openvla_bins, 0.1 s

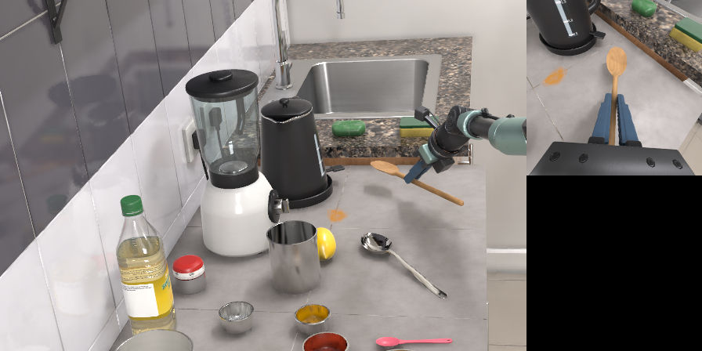R 333 3 1954, -29 45 85, 84 -30 45, 10. Camera 906, -11 -91 -41

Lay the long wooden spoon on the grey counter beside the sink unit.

128 128 128 128 128 128 0
